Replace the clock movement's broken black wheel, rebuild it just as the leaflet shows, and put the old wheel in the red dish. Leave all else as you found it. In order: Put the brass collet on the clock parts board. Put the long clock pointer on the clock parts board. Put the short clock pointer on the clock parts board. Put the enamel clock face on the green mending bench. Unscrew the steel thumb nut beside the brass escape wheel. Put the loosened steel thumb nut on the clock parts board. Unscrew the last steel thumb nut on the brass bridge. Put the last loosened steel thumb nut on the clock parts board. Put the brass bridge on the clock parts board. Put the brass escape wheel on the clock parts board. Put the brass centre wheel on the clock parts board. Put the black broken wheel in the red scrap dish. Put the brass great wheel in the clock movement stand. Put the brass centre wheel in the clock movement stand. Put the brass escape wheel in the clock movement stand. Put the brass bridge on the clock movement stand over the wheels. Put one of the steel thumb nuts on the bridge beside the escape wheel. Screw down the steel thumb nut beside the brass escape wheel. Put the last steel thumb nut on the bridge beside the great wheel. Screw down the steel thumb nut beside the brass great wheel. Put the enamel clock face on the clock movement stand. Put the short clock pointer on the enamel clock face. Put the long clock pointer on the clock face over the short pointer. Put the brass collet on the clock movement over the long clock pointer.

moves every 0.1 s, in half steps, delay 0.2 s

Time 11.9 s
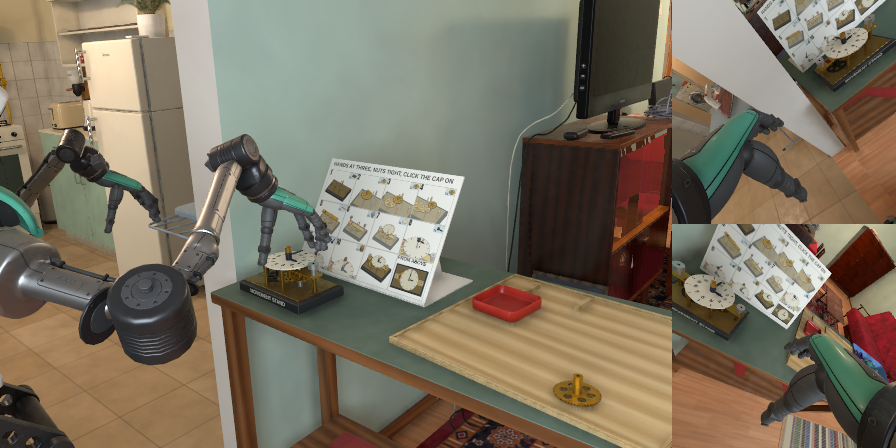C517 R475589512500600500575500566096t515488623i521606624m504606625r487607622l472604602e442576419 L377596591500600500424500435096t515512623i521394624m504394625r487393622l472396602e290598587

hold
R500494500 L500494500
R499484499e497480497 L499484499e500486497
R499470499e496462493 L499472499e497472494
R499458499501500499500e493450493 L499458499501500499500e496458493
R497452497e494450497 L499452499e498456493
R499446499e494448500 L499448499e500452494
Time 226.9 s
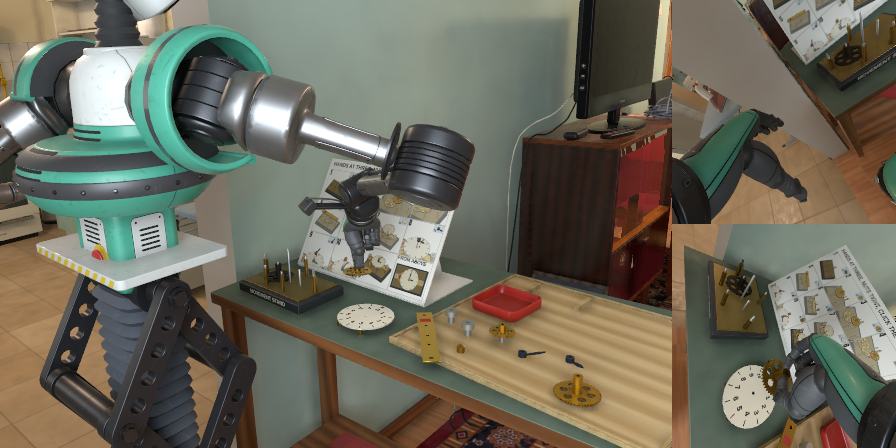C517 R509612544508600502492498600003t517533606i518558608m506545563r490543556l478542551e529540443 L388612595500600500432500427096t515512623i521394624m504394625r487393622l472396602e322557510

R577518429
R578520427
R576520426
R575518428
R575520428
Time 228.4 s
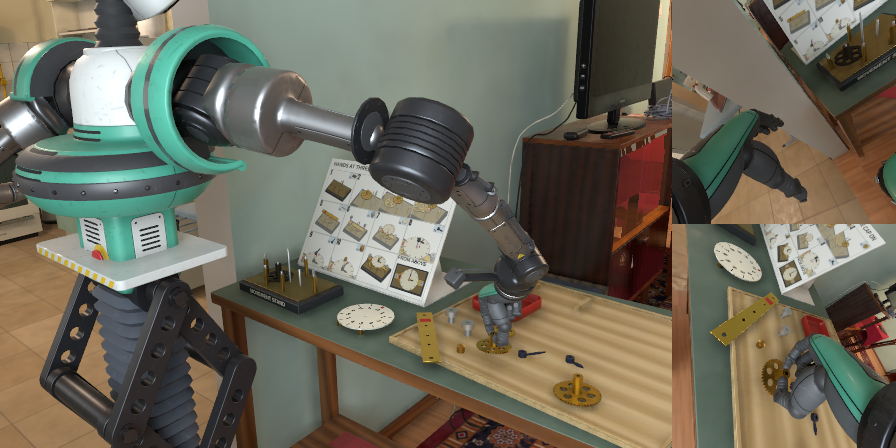C517 R565629491507600502493499600003t517533606i518558608m506545563r490543556l478542551e523530416 L388611595500600500432500427096t515512623i521394624m504394625r487393622l472396602e322557510

R500516500e504504509
hold
R500502500
Rt500505498i501493496
Rt500503499i501494497
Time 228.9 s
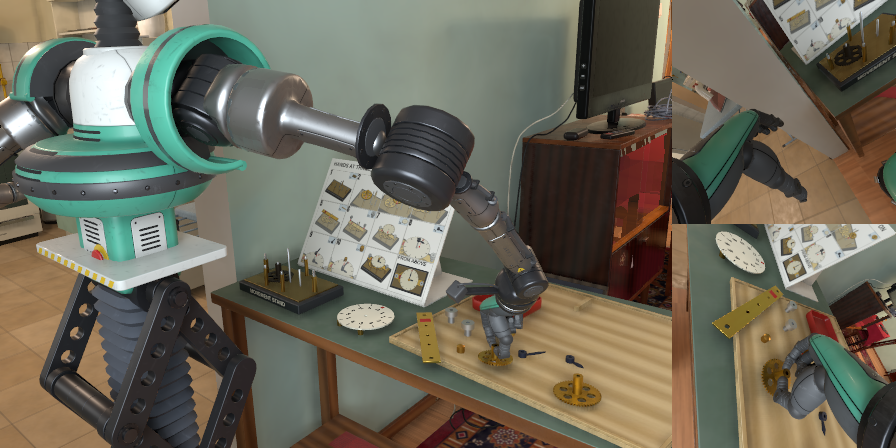C517 R566634491508600502493499600003t517533606i518558608m506545563r490543556l478542551e524532419 L387612595500600500432500427096t515512623i521394624m504394625r487393622l472396602e322557510

Ri501495498
Rt500501499i500498499
R500500500t500499500i500501500
Rt500498500i500501500
Rt500497500i500502499
R500498500t500497500i500502499
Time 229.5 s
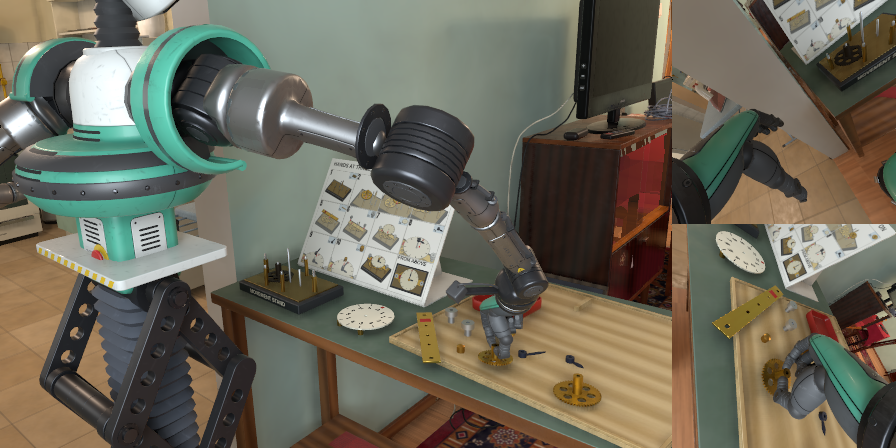C517 R566634491508600502493499600003t517533606i518559608m506545563r490543556l478542551e524532419 L387612595500600500432500427096t515512623i521394624m504394625r487393622l472396602e322557510

R500494500t500495500i499507500m500499502r500499501l500499501
R499478502t500494500i499507500m500499506r500497503
R495464504t500497500m500498507r500498506l501498505
R483462513i500502500m500499507r500499506l501499504
R470468529m500500505r500500503
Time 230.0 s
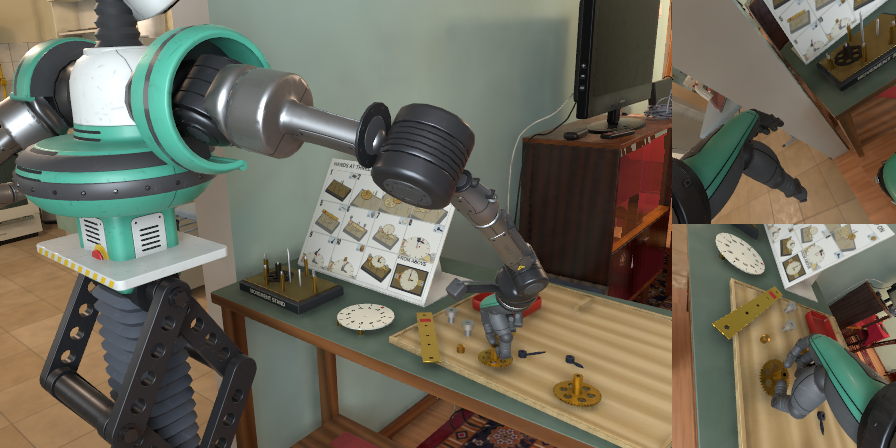C517 R565632491508600502493499600013t517527606i517565608m506544565r490541557l478541552e523531418 L388612595500600500432500427096t515512623i521394624m504394625r487393622l472396602e322557510

R451476546501500503500t500501500m500501504r500500502l500500502
R435482562r500500502
R428486570l500500502
R426486573499500502500r500500502l500500502
R425484572r500500502
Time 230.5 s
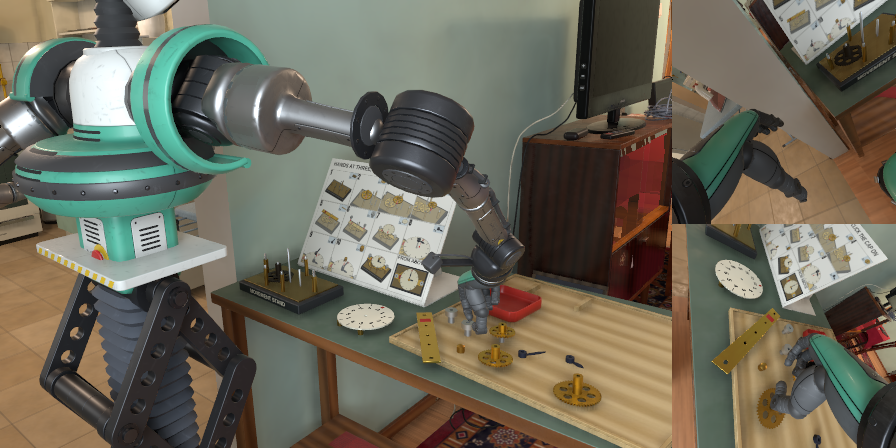C517 R555624500507600502492498600014t517526606i517567607m506544574r490540564l478539557e523528416 L388612595500600500432500427096t515512623i521394624m504394625r487393622l472396602e322557510

R425484572l500500501e516502532
R426486570l501500501e516508537
R426484573
R425486572501500503500
R425484572501500503500
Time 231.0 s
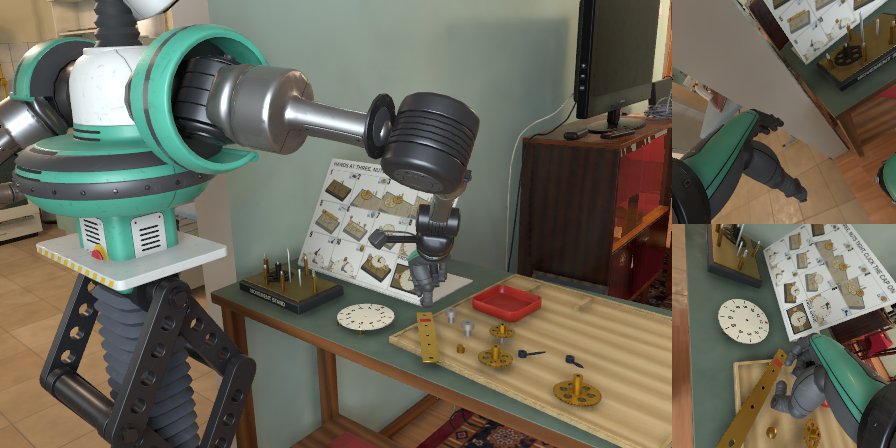C517 R535620520506600502492499600014t517526606i517567607m506544574r490540566l478539559e526529423 L388611595500600500432500427096t515512623i521394624m504394625r487393622l472396602e322557510

R426484570
R426484570
R426484573
R425486572499500502500e504528574
R426486570e500526578
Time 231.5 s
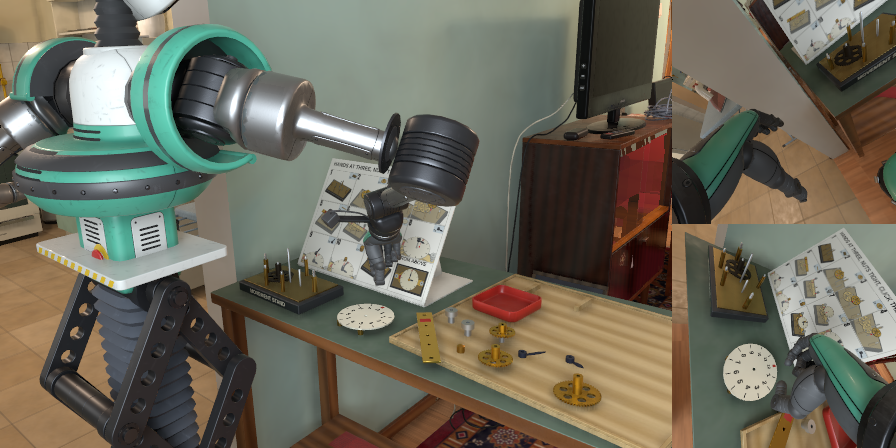C517 R514616540504600502492499600014t517526606i517567607m506544574r490540566l479539559e529537437 L388612595500600500432500427096t515512623i521394624m504394625r487393622l472396602e322557510

R426484570e493528577
R425482572502500501500e487526580
R425486572e482524584
R425486572
R425488572501500503500
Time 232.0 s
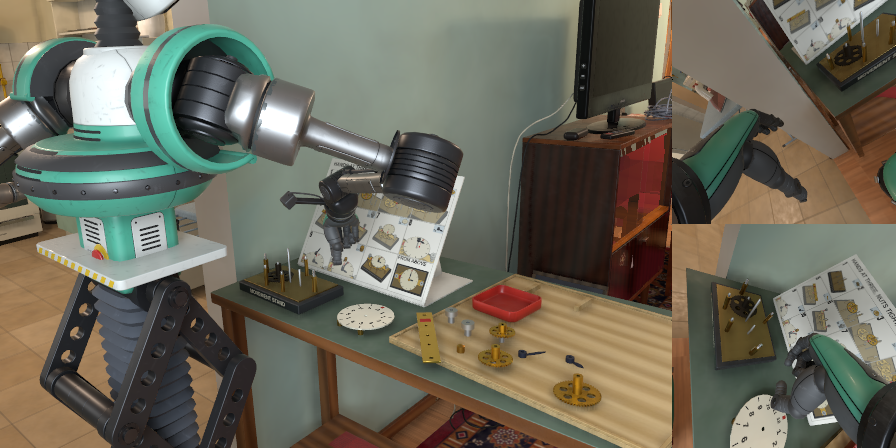C517 R493612559503600501492499600014t517526606i517567607m506544574r490540566l479539559e528545458 L388612595500600500432500427096t515512623i521394624m504394625r487393622l472396602e322557510

R425488572
R426492570
R428494567e455508580
R432498563
R449510549502498501500
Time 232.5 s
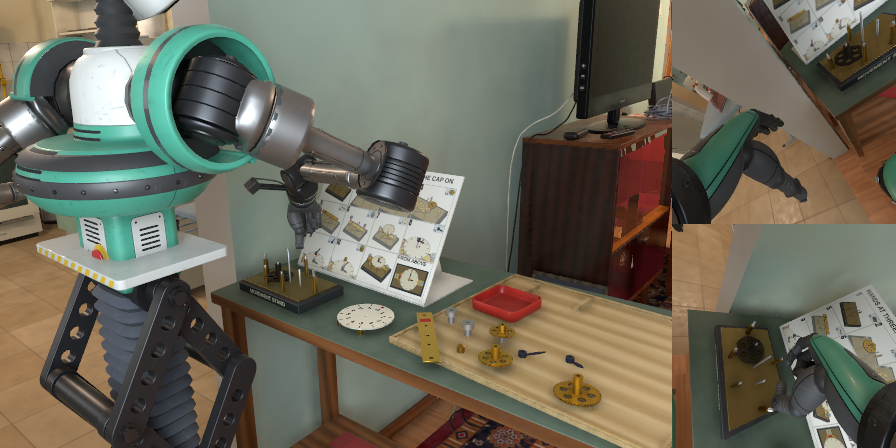C517 R472609579501600501492499600014t517526606i517567607m506544574r490540566l479539559e519551482 L388612595500600500432500427096t515512623i521394624m504394625r487393622l472396602e322557510

R466524531
R483538513
R495546504
R502548501
R502540501
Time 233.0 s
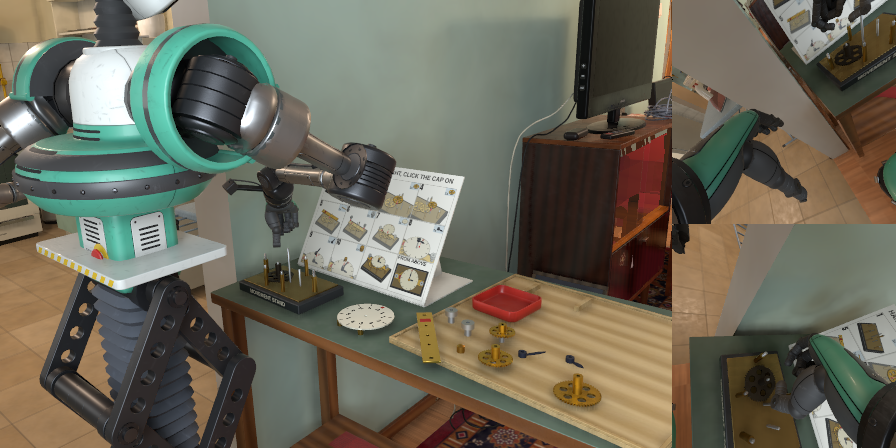C517 R460613590501600501491499600014t517526606i517567607m506544574r490540566l479539559e508554494 L387612595500600500432500427096t515512623i521394624m504394625r487393622l472396602e322557510

R501528498
R500514500
R501506498
hold
hold
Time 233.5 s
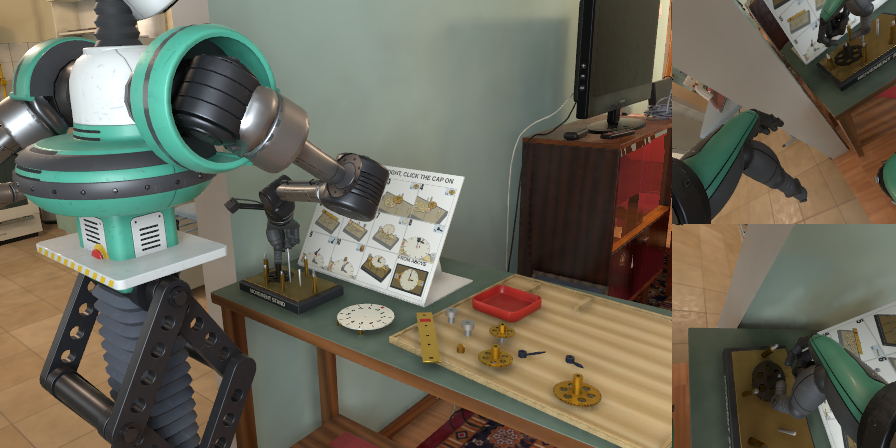C517 R460623591501600502491499600014t517526606i517567607m506544574r490540566l479539559e506558494 L387612595500600500432500427096t515512623i521394624m504394625r487393622l472396602e322557510

R500500500
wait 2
R500510500
R500518500
R500522500e496502502
R500520500t500503500i500498500
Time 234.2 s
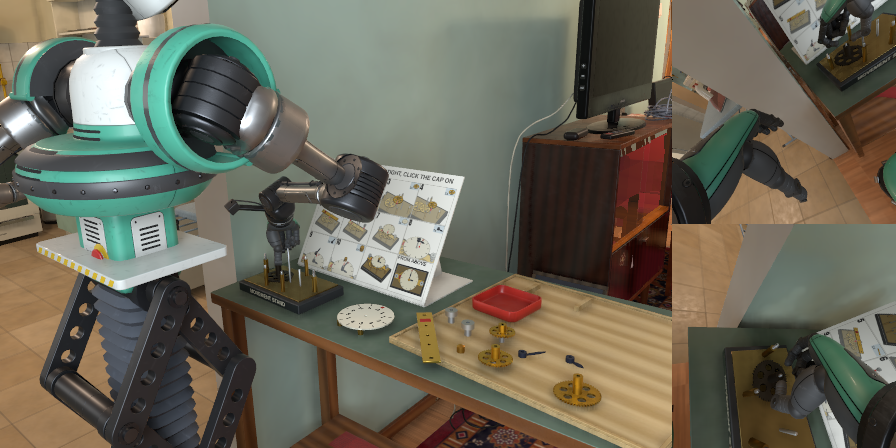C517 R460624591501600502491498600014t517526606i517567607m506544574r490540566l479539559e505558494 L388612595500600500432500427096t515512623i521394624m504394625r487393622l472396602e322557510

R502512501t500505500i500495500
R500506500
Ri500495500
Ri500495500
Rt500502500i500495500
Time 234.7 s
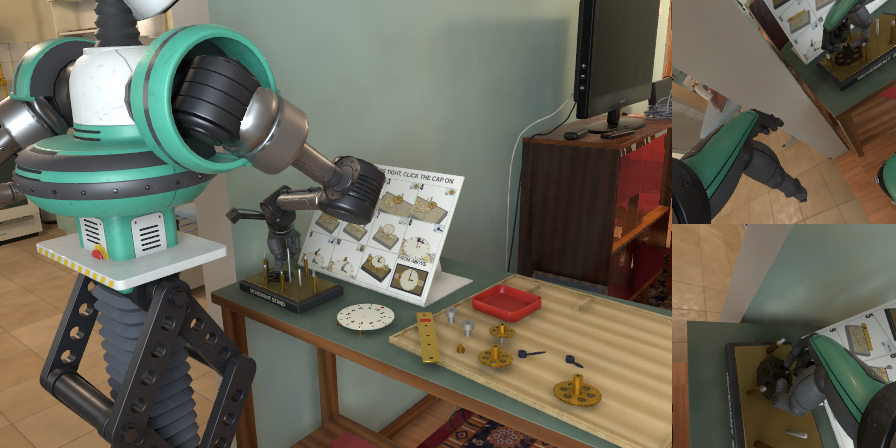C517 R460628591501600502491498600008t517530606i518563608m506544574r490540566l479539559e504559494 L388612595500600500432500427096t515512623i521394624m504394625r487393622l472396602e322557510

Rt500502500i500495500
Rt500499500i500499500
Rt501503498i501496497m500500499r500500499l500500499
Rt501507496i501493495m500500497r500500497l500500497
Rt501510496i502491495
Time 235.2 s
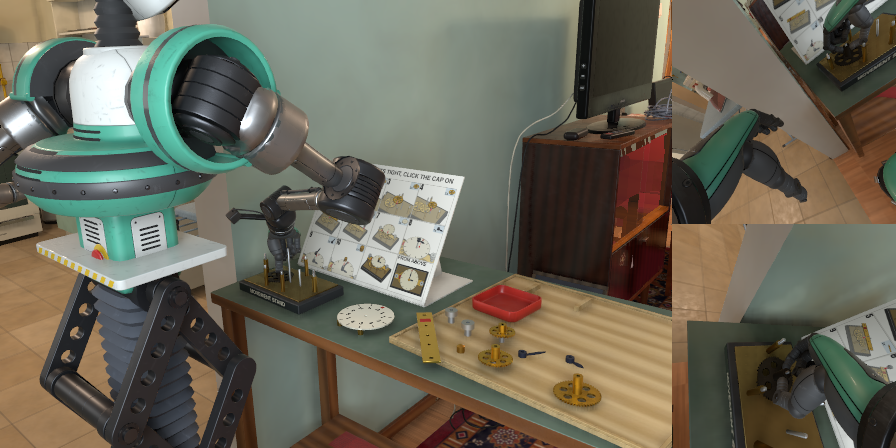C517 R460628591501600502491498600004t517532607i518559608m506544574r490540566l479539559e504559494 L388612595500600500432500427096t515512623i521394624m504394625r487393622l472396602e322557510

R500496500t501508496m500500497r500500497l501500497
R500490500t501509496i502490495m500500497r500500497
R500480500m500500497l500500498
R498466499t500509496m500500497r500500497l500500498
R498456499m500500497l500500498
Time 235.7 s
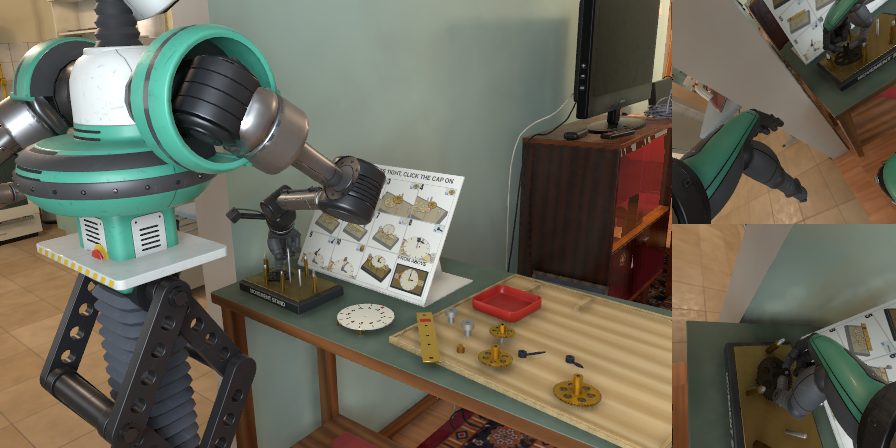C517 R460628591501600502491498600002t518534606i519558608m507544570r491540562l479539556e505559494 L388612595500600500432500427096t515512623i521394624m504394625r487393622l472396602e322557510

R500456500m500500497r500500497l500501498
R500460500
R498472499i502489494m500500497r499501498l500501498
R498486499
R502494501
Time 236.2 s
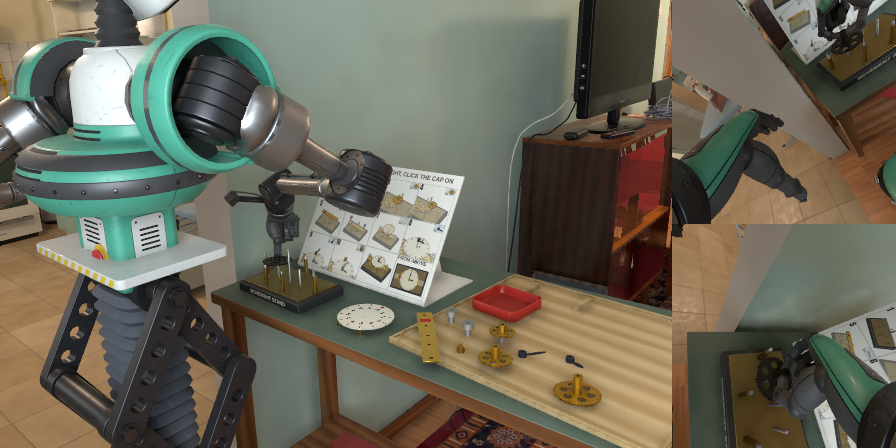C517 R460617591501600502491498600002t518534606i518558608m507544565r491540558l479540552e507556494 L388612595500600500432500427096t515512623i521394624m504394625r487393622l472396602e322557510

Rm500501499r500502499l500501499
hold
R500498500
hold
hold
hold
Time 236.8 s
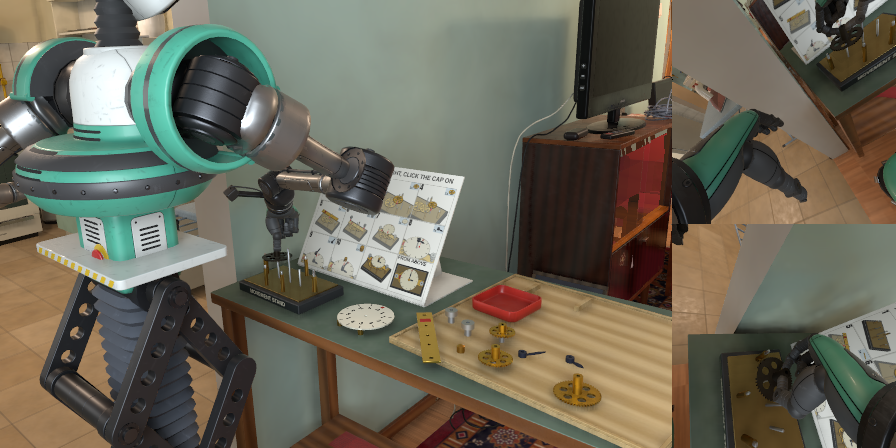C517 R460615591501600502491498600003t518534606i518558608m507545562r490542556l478542551e508555494 L388612595500600500432500427096t515512623i521394624m504394625r487393622l472396602e322557510

R500478500
R501458498
R507450495500502500500e519476499
R519452490499504502500
R544462483499506502500
R568476474500508500500
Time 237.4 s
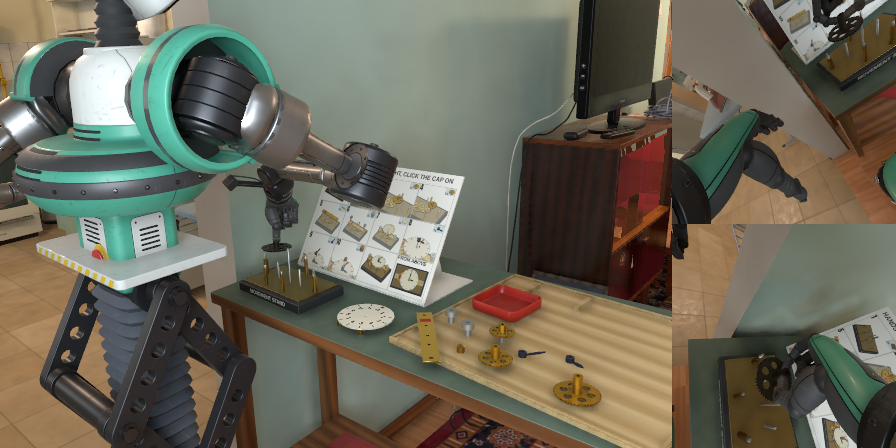C517 R461608590501600502492498600003t518534606i518558608m507545562r490542556l478542551e510552494 L387612595500600500432500427096t515512623i521394624m504394625r487393622l472396602e322557510

R585484468500510500500
R594486464499512502500
R597484463497514501500e540478442
R597484463498514499500e537474443
R597484463500514500500e531476442
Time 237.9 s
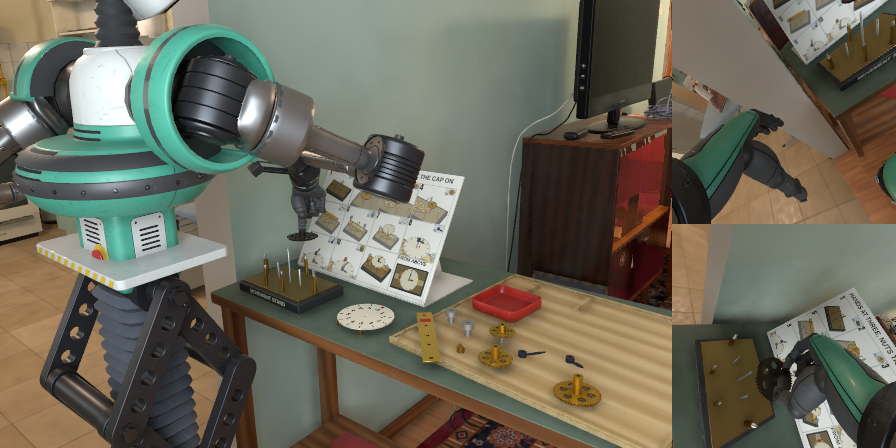C517 R479601583500600502500498600003t518534606i518558608m507545562r490542556l478542551e520548482 L388612595500600500432500427096t515512623i521394624m504394625r487393622l472396602e322557510

R597484463500514500500
R597484463500512500500
R597486463500512500500
R597484463500514500500
R597484463497514501500
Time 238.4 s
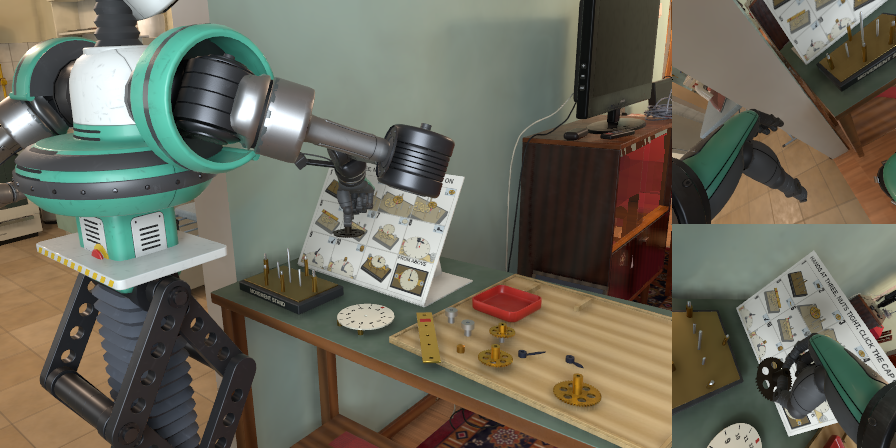C517 R506597573500600502513498599003t518534606i518558608m507545562r490542556l478542551e528542466 L388612595500600500432500427096t515512623i521394624m504394625r487393622l472396602e322557510

R597484463497512501500
R597484463500512500500e509476459
R597484463500514500500e507476463
R597488463500514500500e504482468
R591490464500512500500
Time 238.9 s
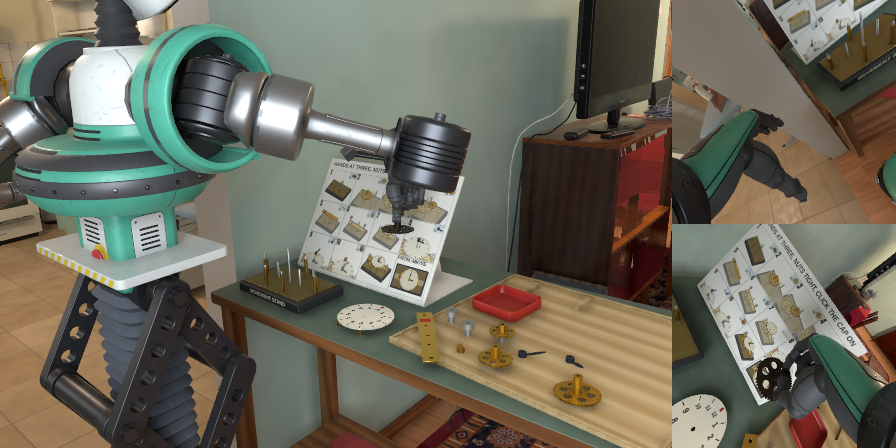C517 R533593563500600501525499597003t518534606i518558608m507545562r490542556l478542551e531537454 L388612595500600500432500427096t515512623i521394624m504394625r487393622l472396602e322557510

R583496467500512500500
R573506472500510500500
R565518475498508499500
R559536476498508499500
R558552478501508498500
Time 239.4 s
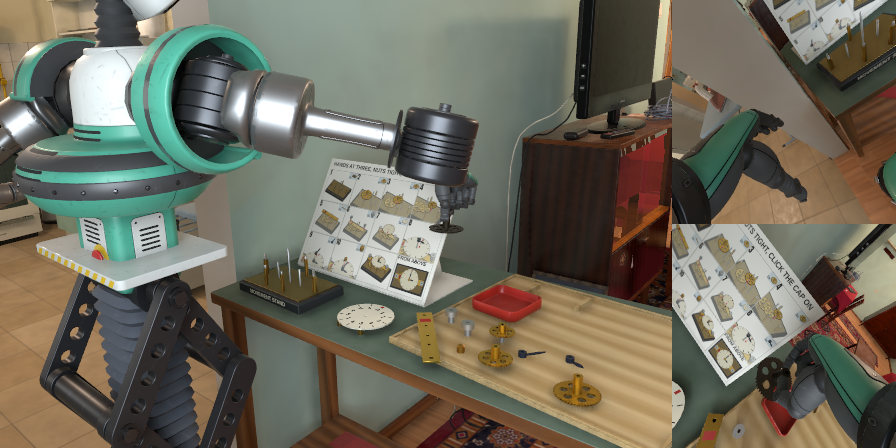C517 R556592554500600502536499593003t518534606i518558608m507545562r490542556l478542551e532534448 L388611595500600500432500427096t515512623i521394624m504394625r487393622l472396602e322557510

R559566476501508498500
R560574474500510500500
R558578475500510500500
R554576478501508498500
R541562484e493520528
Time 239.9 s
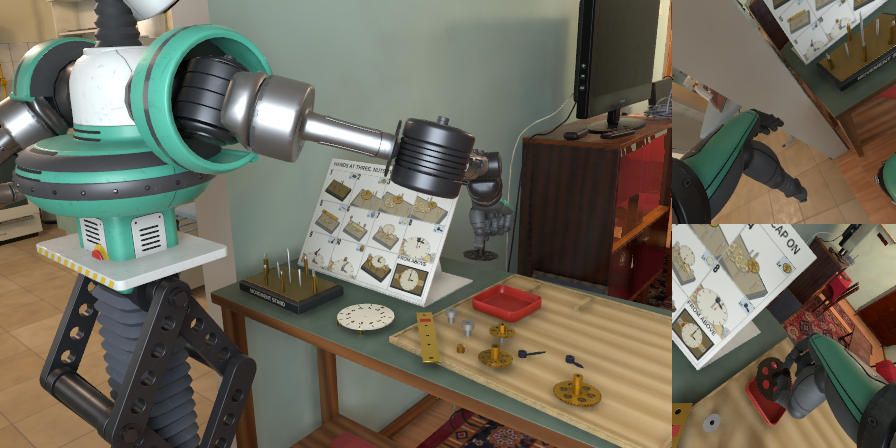C517 R573607548500600501543499590003t518534606i518558608m507545562r490542556l478542551e531539450 L388612595500600500432500427096t515512623i521394624m504394625r487393622l472396602e322557510

R526546491501504498500t499508496i502489493r500501499
R511526497
R503514499
hold
R500500500
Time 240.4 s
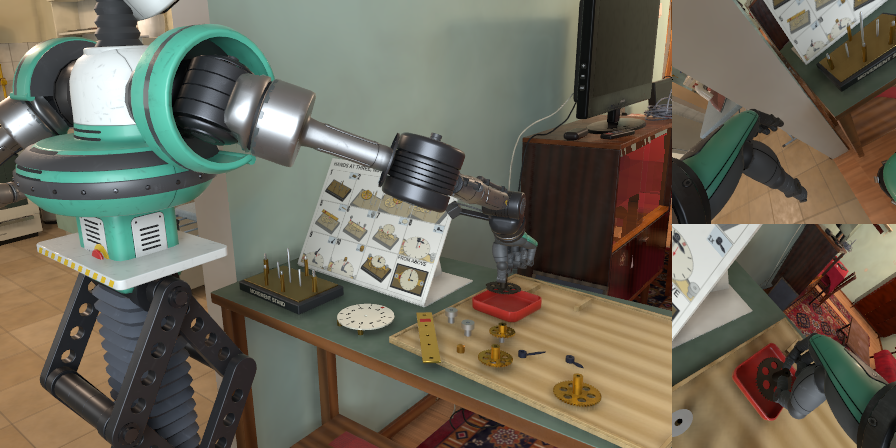C517 R583622544500600501548499588003t517534606i518558608m507545562r490543556l478542550e528544456 L388612595500600500432500427096t515512623i521394624m504394625r487393622l472396602e322557510

hold
hold
hold
R505518503
R510536506
R508542507
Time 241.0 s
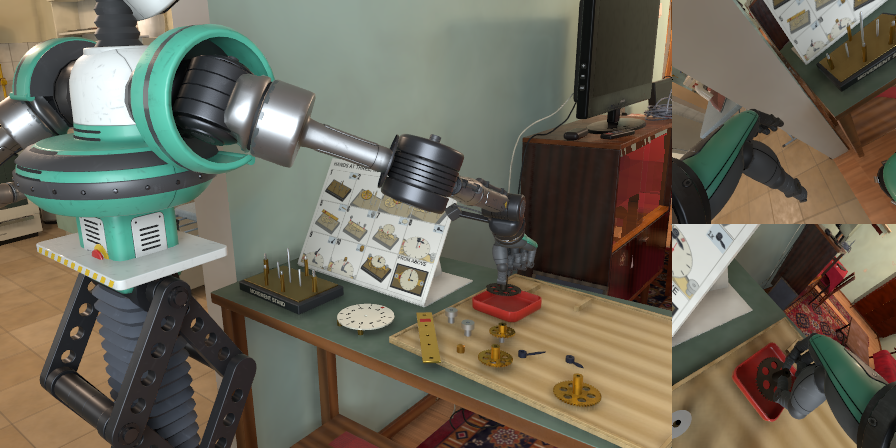C517 R583623544501600502548498588003t517534606i518558608m507545562r490543556l478542550e528545456 L388612595500600500432500427096t515512623i521394624m504394625r487393622l472396602e322557510

R504536505
R502526501
R501518498
hold
hold
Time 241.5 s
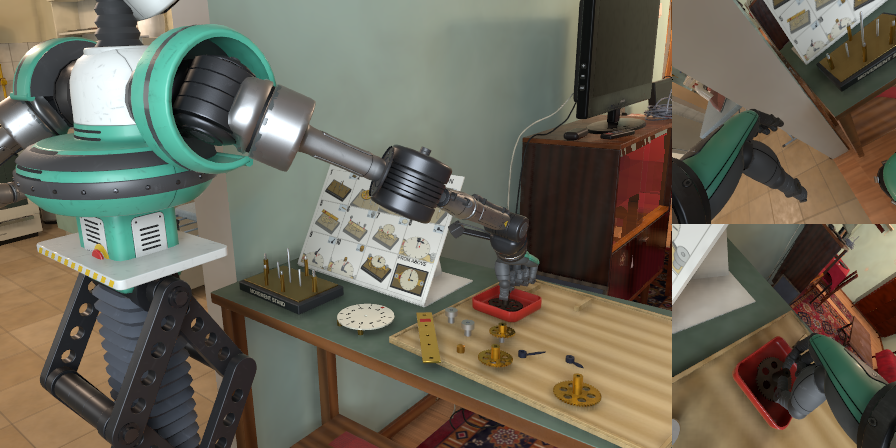C517 R585633545500600501548499588003t517534606i518558608m507545562r490543556l478542550e525550463 L388612595500600500432500427096t515512623i521394624m504394625r487393622l472396602e322557510

hold
Rt500506497i502491495
R500500500t500502499i501497498
Rt500499500i500501500
Rt500498500
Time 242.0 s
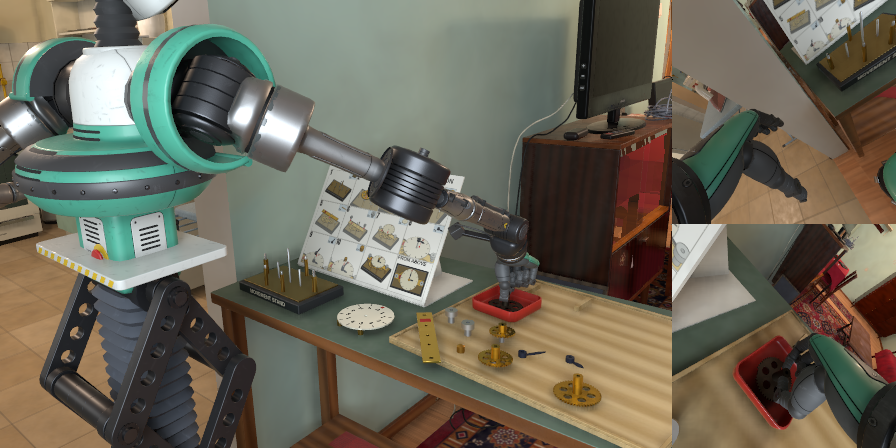C517 R585633545501600502548498588003t517534606i518558608m507545562r490543556l478542550e525550464 L387612595500600500432500427096t515512623i521394624m504394625r487393622l472396602e322557510

R500500500500498500500t500497500i499502500
R500496500t500497500i500502500
R500478500t500494500i499507500m500499502r500499501l500499501
R499460497t500494501i499507500m500499506r500499502l500499503
R500456484t500497500r500498506l500499503
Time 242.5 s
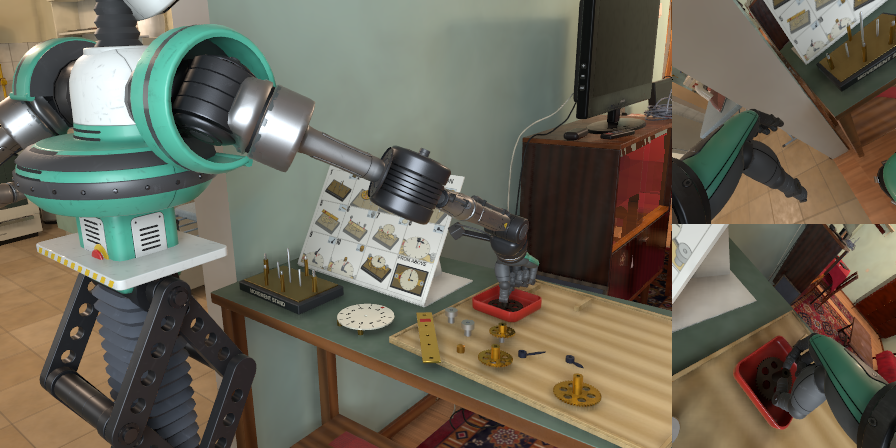C517 R584632545500600501547499588008t517530606i518561608m507545562r490543556l478542550e525550464 L388612595500600500432500427096t515512623i521394624m504394625r487393622l472396602e322557510

R502464469499502502500m500500506r500499504l501498506
R505476443t500501500m500500506r500497504l500499504
R503488421500502500500r500498503l500500502
R505494406500504500500m500500503r500499503l500500502e503474417
R504494399l501499503
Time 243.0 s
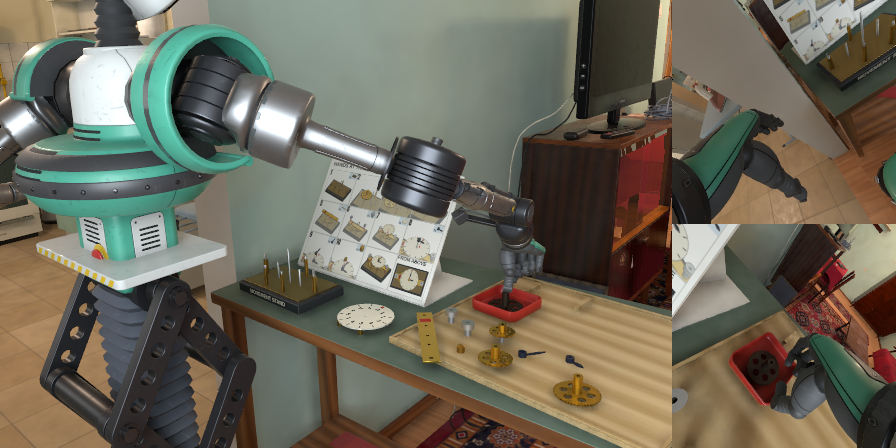C517 R585623536501600501548499588014t517526606i517567608m507544572r490540562l478539557e528545452 L388612595500600500432500427096t515512623i521394624m504394625r487393622l472396602e322557510

R505494397501502503500r500500502
R505494397501504503500r500501502
R507492398
R504492399500502500500
R504494399500504500500
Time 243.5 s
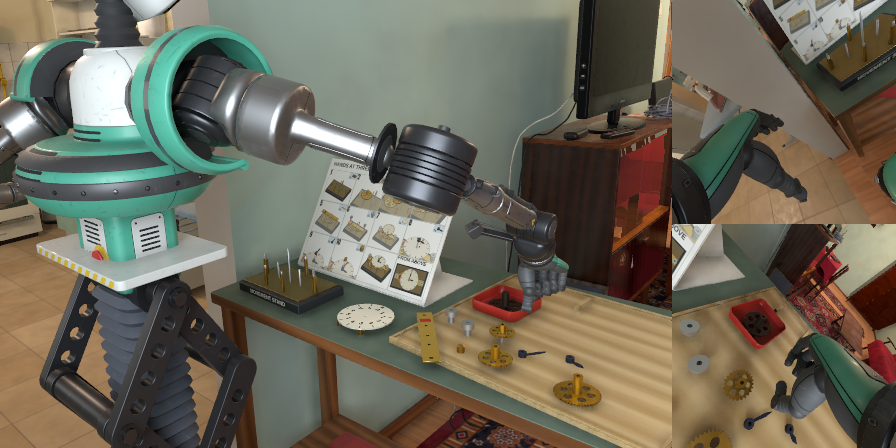C517 R587622508500600501551498586014t517526607i517567608m507544574r490540565l479539560e527538430 L388611595500600500432500427096t515512623i521394624m504394625r487393622l472396602e322557510

R505494397
R505494397499502502500
R506492400499504502500
R506494404
R506496412502502501500
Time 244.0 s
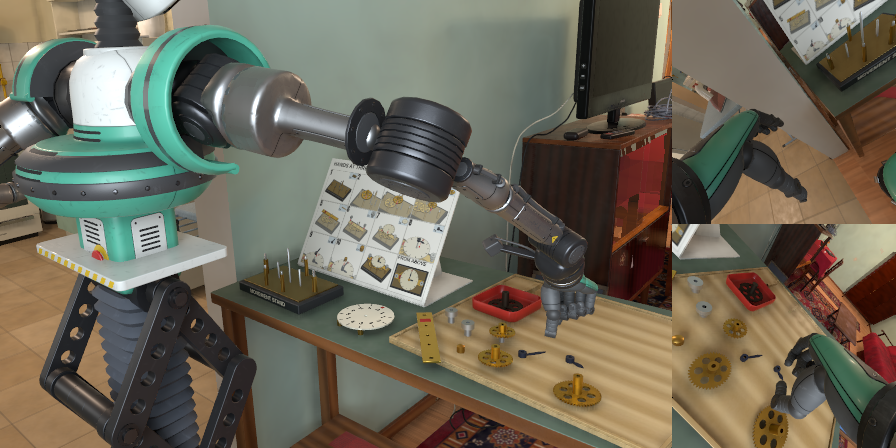C517 R588620480501600501553499585014t517526607i517567608m507544574r490540566l479539560e522529415 L388612595500600500432500427096t515512623i521394624m504394625r487393622l472396602e322557510

R503506433
R503514458
R501514482
R500510496
R500506500
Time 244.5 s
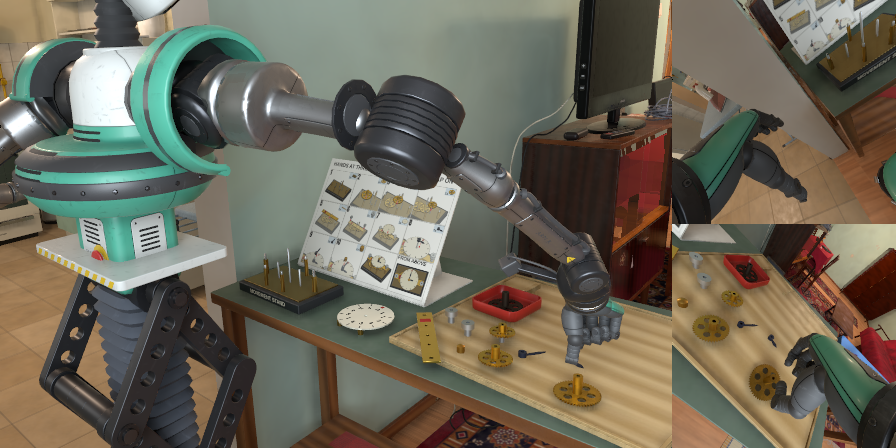C517 R590622462500600502555498584014t517526607i517567608m507544574r490540566l479539560e519523409 L387611595500600500432500427096t515512623i521394624m504394625r487393622l472396602e322557510

hold
hold
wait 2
R501514503500502500500
R504530505500504500500
R505538503500504500500
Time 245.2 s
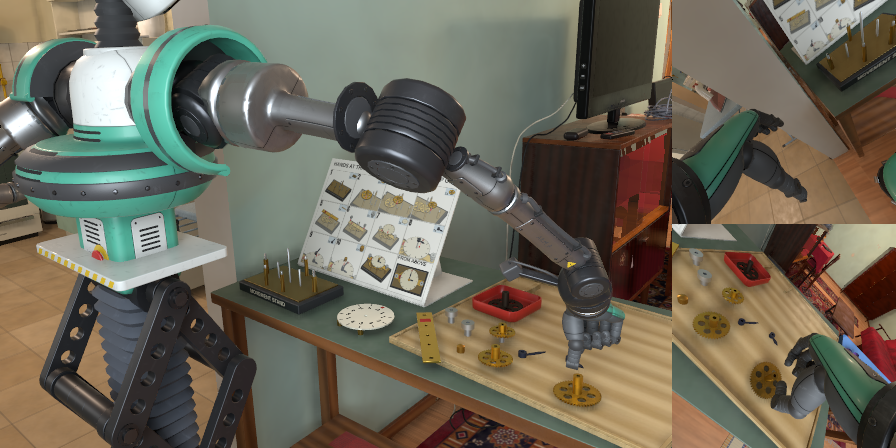C517 R590623462500600502555498584014t517526607i517567608m507544574r490540566l479539560e519524409 L388612595500600500432500427096t515512623i521394624m504394625r487393622l472396602e322557510

R505538503498504499500
R503534502
R501526503t500503500i500497500
R500514500t501505500i501495500
R500506500i501495500
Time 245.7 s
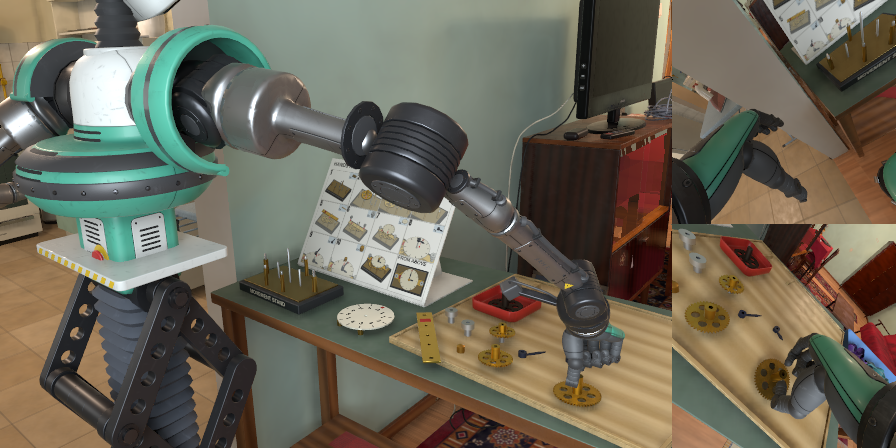C517 R591632463500600501557499582014t517526607i517567608m507544574r490540566l479539560e520531413 L388612595500600500432500427096t515512623i521394624m504394625r487393622l472396602e322557510

Rt500503500i501494500
Ri501495500
Rt500502500i501495500
Rt500502500i500494500
Rt500500499i500498499
